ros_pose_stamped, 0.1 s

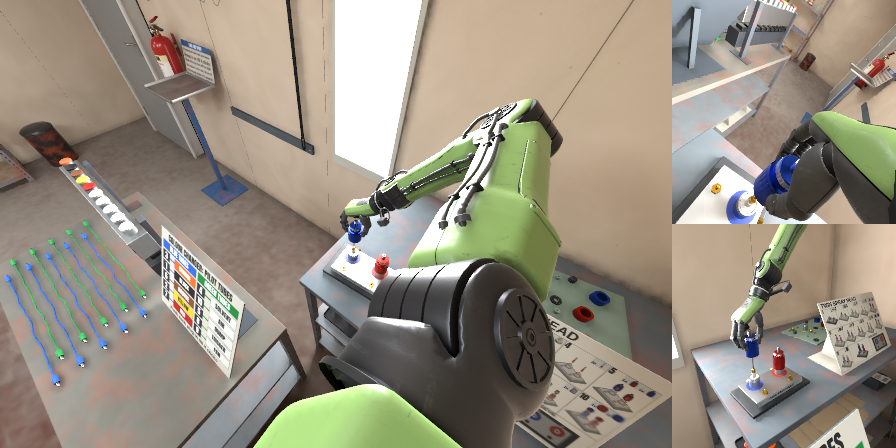R 367 -506 1033, -2 3 -100, 99 12 -1, 37, tips 15 20 124, 23 72 126, 7 72 125, -10 43 56. Base. Head -52 50. Camera 98 -61 1679, 39 -51 -77, -79 -61 0
pose: {position: {x: 0.3672, y: -0.5061, z: 1.0326}, orientation: {x: -0.662, y: -0.749, z: -0.005, w: 0.015}}
gripper: {position: 0.0369}
thumb: {thumb_x: 0.0149, thumb_y: 0.0200, thumb_z: 0.1244}
index: {index_x: 0.0235, index_y: 0.0716, index_z: 0.1257}
middle: {middle_x: 0.0066, middle_y: 0.0723, middle_z: 0.1252}
ring: {ring_x: -0.0098, ring_y: 0.0425, ring_z: 0.0557}
base: {forward: 0.0000, left: 0.0000, turn_left: 0.000}
head: {pan: -0.909, tilt: 0.873}

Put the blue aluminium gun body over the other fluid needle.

pose: {position: {x: 0.3679, y: -0.5061, z: 1.0186}, orientation: {x: -0.662, y: -0.749, z: -0.005, w: 0.015}}
gripper: {position: 0.0224}
thumb: {thumb_x: 0.0149, thumb_y: 0.0340, thumb_z: 0.1214}
index: {index_x: 0.0233, index_y: 0.0635, index_z: 0.1236}
middle: {middle_x: 0.0066, middle_y: 0.0653, middle_z: 0.1232}
ring: {ring_x: -0.0098, ring_y: 0.0426, ring_z: 0.0557}
